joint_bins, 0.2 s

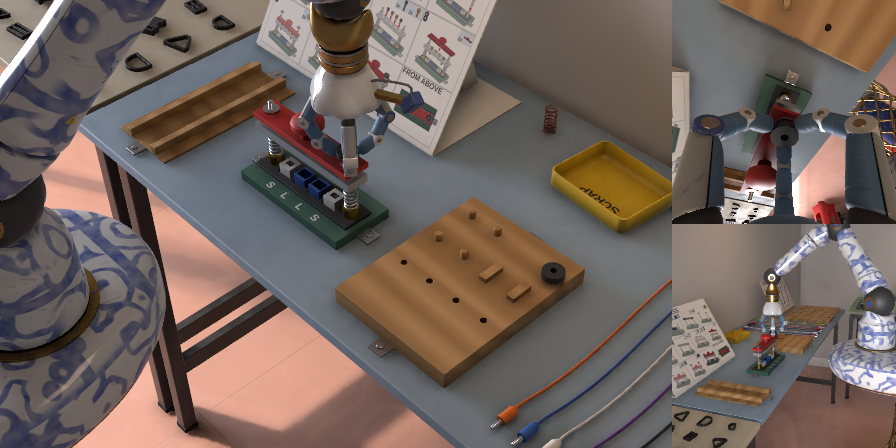R joints 38 34 41 108 -29 48 -154, 501 -49 117, 1 1 -100, -99 15 -1, 27, tips 0 -21 133, 19 11 133, -19 11 133. Torso joints 534. Base. Camera -204 -871 988, 47 57 -67, 74 -67 -5

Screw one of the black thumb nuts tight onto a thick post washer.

118 124 115 128 139 125 175 15 128 134 125 120 123 123 135 124 123 128 128 128 128
